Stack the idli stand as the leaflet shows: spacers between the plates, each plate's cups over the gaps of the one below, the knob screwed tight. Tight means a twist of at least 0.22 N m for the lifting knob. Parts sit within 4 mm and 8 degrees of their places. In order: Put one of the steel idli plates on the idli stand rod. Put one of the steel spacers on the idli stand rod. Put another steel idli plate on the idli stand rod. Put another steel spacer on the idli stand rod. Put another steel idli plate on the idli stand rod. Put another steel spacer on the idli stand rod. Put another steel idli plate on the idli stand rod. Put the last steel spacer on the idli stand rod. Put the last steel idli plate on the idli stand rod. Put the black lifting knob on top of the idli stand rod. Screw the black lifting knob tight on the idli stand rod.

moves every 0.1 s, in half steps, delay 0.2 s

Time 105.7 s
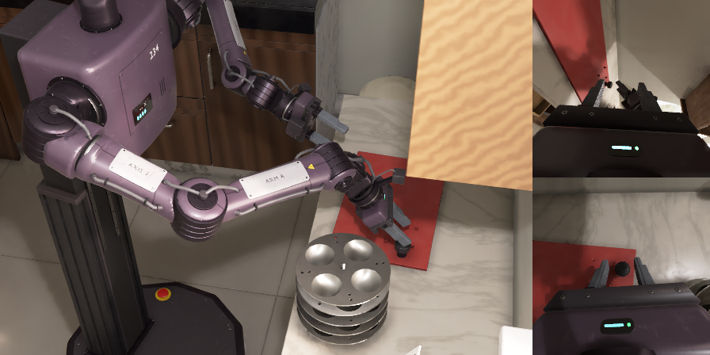C543 R562827552562578495491501400046e459761508 L530811608582526449522404486060e452759708

R497526499
R497538499
R497542497500500500461
R497534497
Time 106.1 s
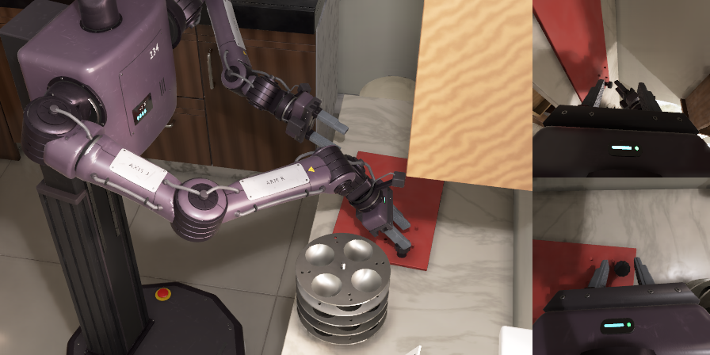C543 R562830552562578495491500400046e459762509 L530811608582526449522404486060e452759708

R497520497
R497508499
hold
hold
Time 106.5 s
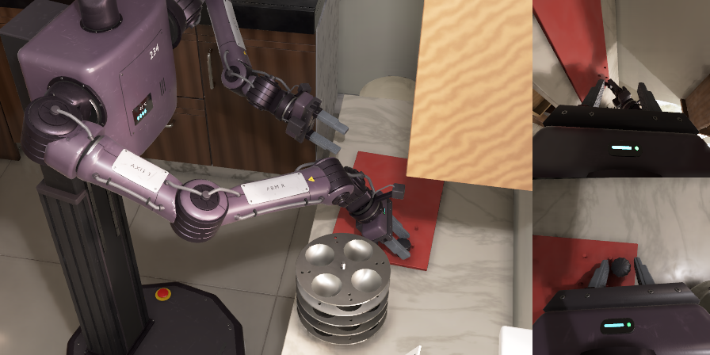C543 R563838552562578495491500400046e459765511 L530811608582526449522404486060e452759708

hold
hold
R496498500499500498466
hold
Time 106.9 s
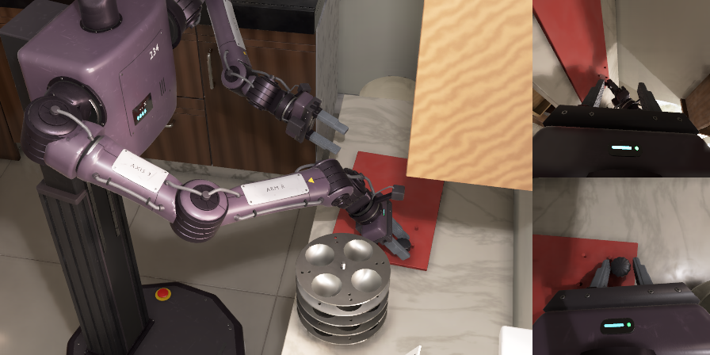C543 R563838552562578495491500400034e459765511 L530811608582526449522404486060e452759708

hold
hold
R497478499
R497456499
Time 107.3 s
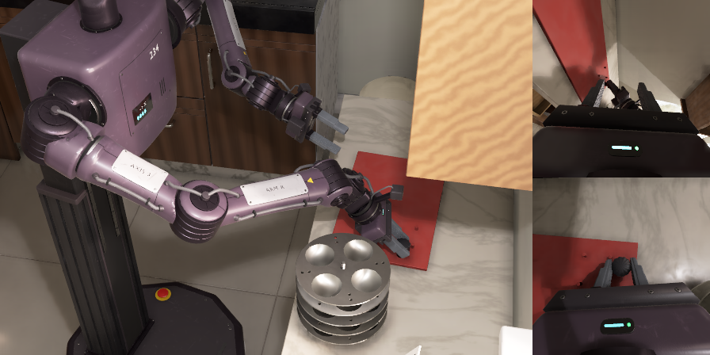C543 R562838552562578494491500400032e459765511 L530811608582526449522404486060e452759708

R497438499
R497428497
R495420498
R491414495
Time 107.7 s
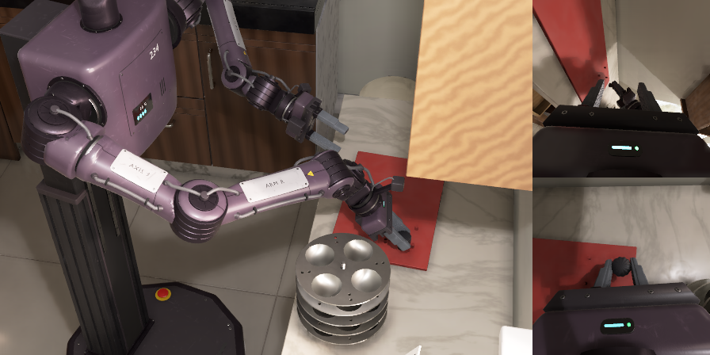C543 R562830552563578495491500400032e459762508 L530811608582526449522404486060e452759708

R486406488501498502500
R481400482
R471404467500498500500
R459416454500498500500
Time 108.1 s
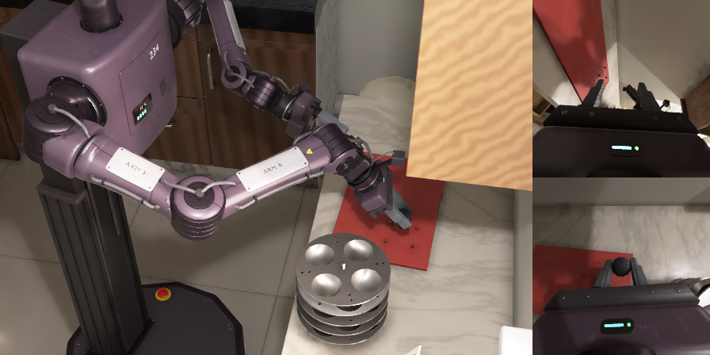C543 R561815551562578495491500400032e459756504 L530811608582526449522404486060e452759708

R446440438500498500500
R435462428500498500500
R431482423501496502500
R430492421
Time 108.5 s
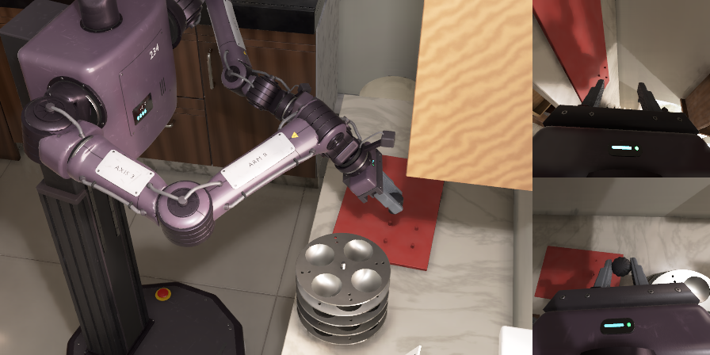C543 R553794542563578496493500400032e455750493 L530811608582526449522404486060e452759708

R429494419
R430496421500498500500
R437504433
R450514447501498502500
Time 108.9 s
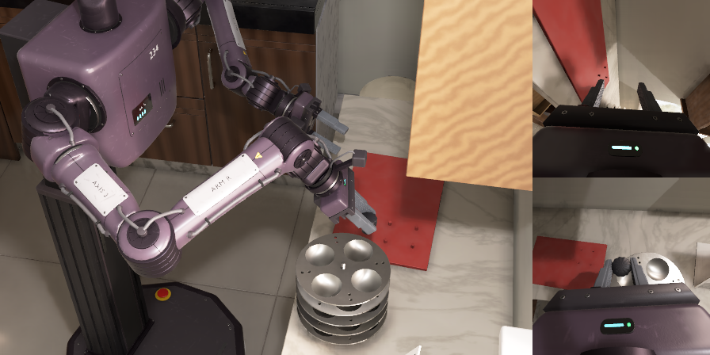C543 R538791524563578497495501400032e440751478 L530811608582526449522404486060e452759708

R472524469
R491526489
R498516501
L498498501
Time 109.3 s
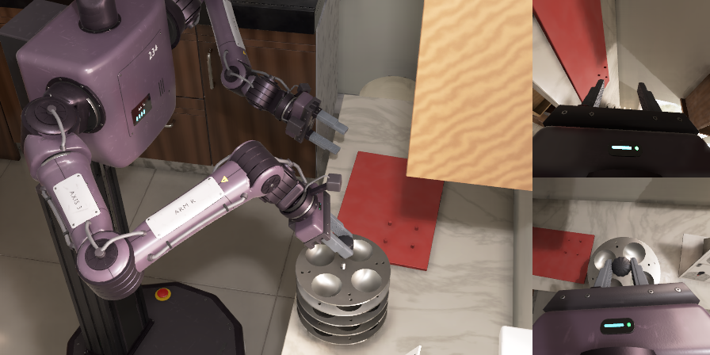C543 R528793513562578498497501400032e427753469 L530811608582526449522404486060e452759708

hold
hold
R497500499
R497504499
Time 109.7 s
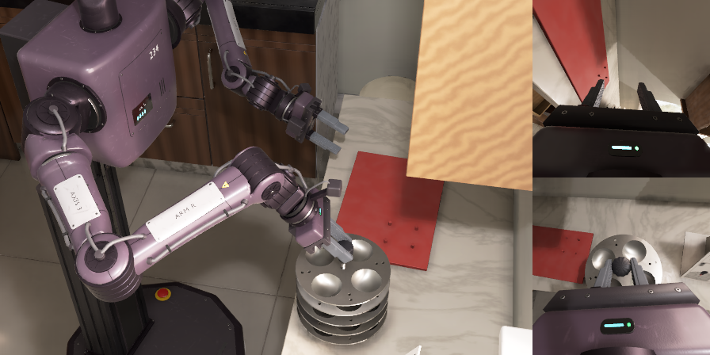C543 R528796513562578498497501400032e427754469 L530811608582526449522404486060e452759708

R498508501
R498508501
R498508501
hold
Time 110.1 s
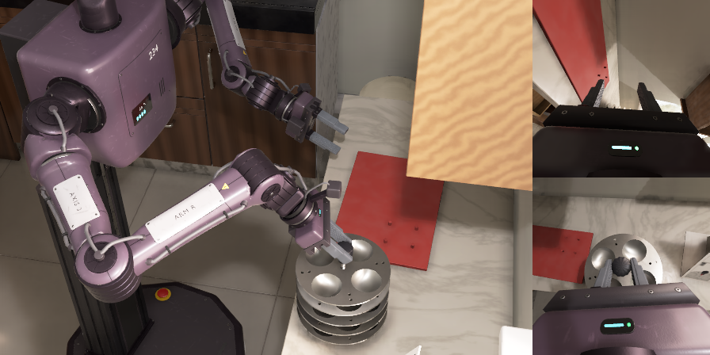C543 R528797513562578498496501400032e426754469 L530811608582526449522404486060e452759708

hold
hold
R499500498
R499504498
R497508499
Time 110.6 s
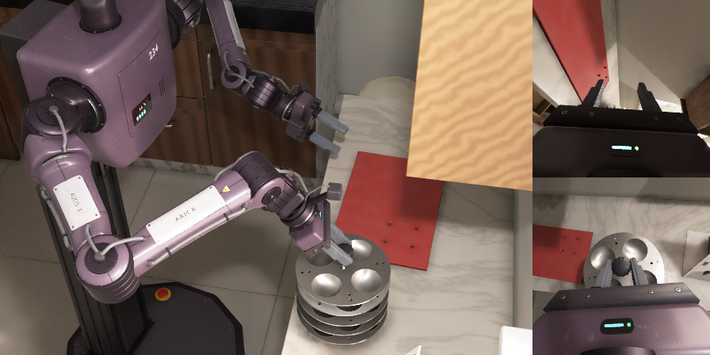C543 R528798513562578498497501400032e426755469 L530811608582526449522404486060e452759708

R496508500
R496512500
R497498499
hold
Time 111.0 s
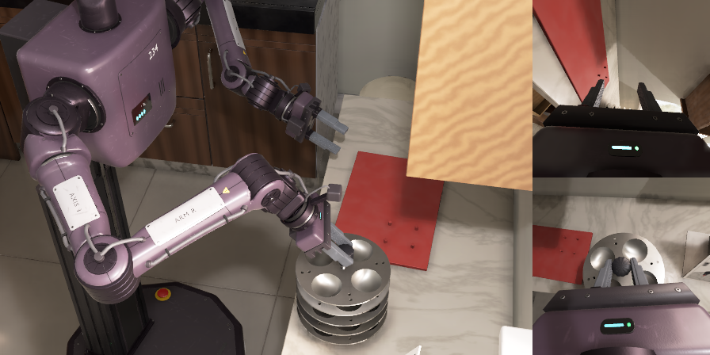C543 R528798513563578498496501400032e426755469 L530811608582526449522404486060e452759708

R499498498500500500500
R496498500
hold
hold
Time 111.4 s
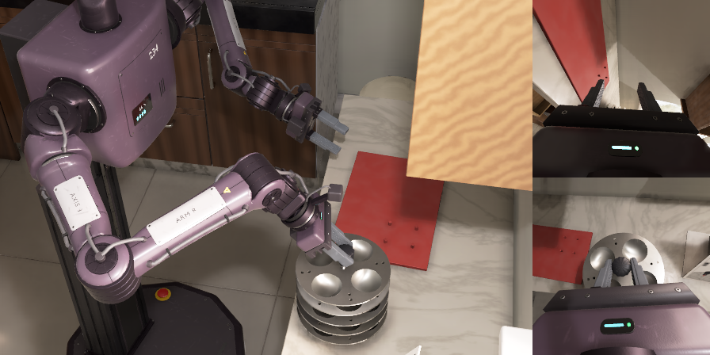C543 R528798513562578498497501400032e426755469 L530811608582527449522404486060e452759708

hold
R497498499
R496498500
R495498498
R495500498
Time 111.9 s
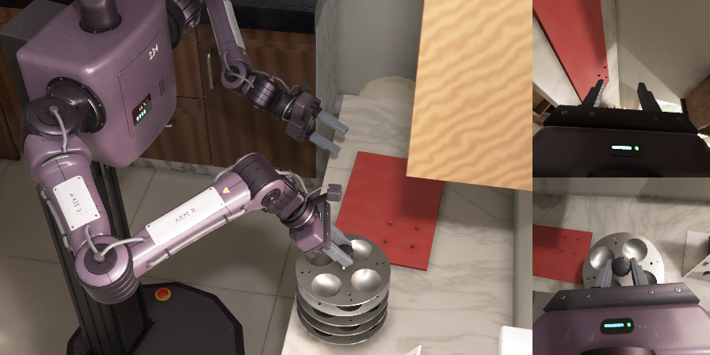C543 R528798513562578498497501400032e426755469 L530811608582526449522404486060e452759708

R496506500
R497508499
R497508499
R497508499
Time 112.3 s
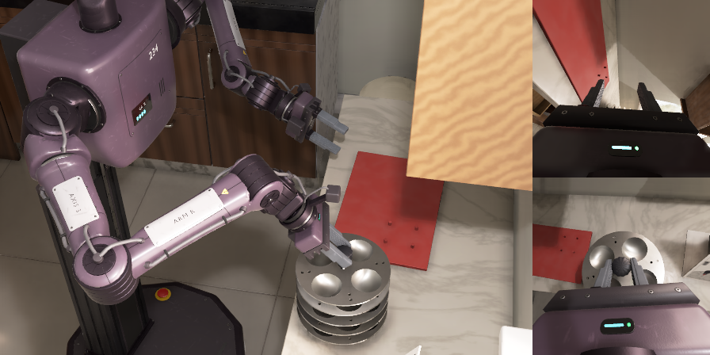C543 R528799513562578498497501400032e425755469 L530811608582526449522404486060e452759708

R497508499
R497508499
R497508499
R497498499
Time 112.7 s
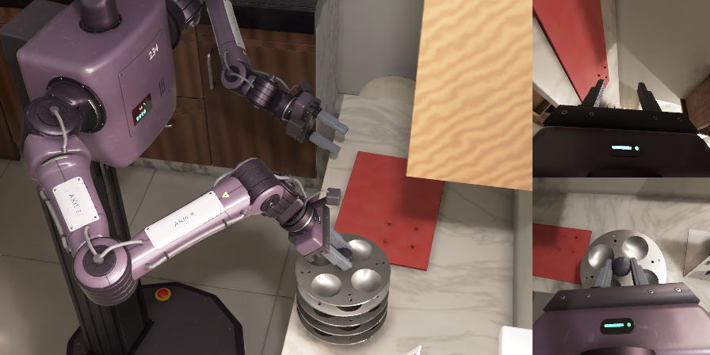C543 R528801513562578498497500400032e425756469 L530811608582526449522404486060e452759708

hold
hold
hold
hold
